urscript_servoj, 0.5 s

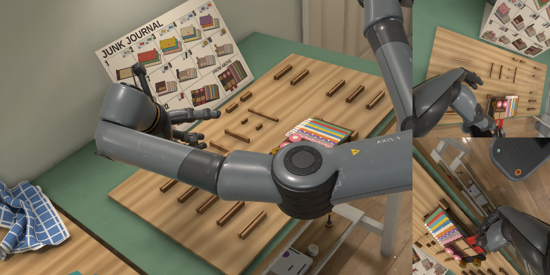R joints 103 13 -97 120 -129 92 132, 358 61 850, 99 6 -14, -14 -2 -99, 0, tips 17 39 123, 24 53 125, 6 53 124, -14 43 56. L joints 69 56 -55 42 -62 101 -140, 612 227 986, -58 -74 -34, -51 1 86, 83, tips 17 3 123, 28 -96 125, 6 -97 125, -13 -40 67. Torso joints 560. Base. Camera 117 865 1581, 49 -63 -61, -84 -52 -14
servoj([1.7901, 0.2187, -1.6852, 2.1013, -2.2537, 1.6114, 2.2956]) # right
rq_move(255) # right
set_thumb([0.017, 0.039, 0.123]) # right
set_index([0.024, 0.053, 0.125]) # right
set_middle([0.006, 0.053, 0.124]) # right
set_ring([-0.014, 0.043, 0.056]) # right
servoj([1.1967, 0.9731, -0.9649, 0.7394, -1.0843, 1.7637, -2.4483]) # left
rq_move(34) # left
set_thumb([0.017, 0.003, 0.123]) # left
set_index([0.028, -0.096, 0.125]) # left
set_middle([0.006, -0.097, 0.125]) # left
set_ring([-0.013, -0.040, 0.067]) # left
set_torso([0.560])
set_base([0.000, 0.000, 0.0000])

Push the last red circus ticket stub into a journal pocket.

servoj([1.7896, 0.2371, -1.6911, 2.0984, -2.2586, 1.5941, 2.2817]) # right
set_thumb([0.018, 0.046, 0.121]) # right
set_index([0.024, 0.049, 0.123]) # right
set_middle([0.006, 0.050, 0.123]) # right
set_ring([-0.013, 0.043, 0.056]) # right
rq_move(36) # left
set_index([0.028, -0.095, 0.125]) # left
set_base([0.000, 0.000, -0.0003])
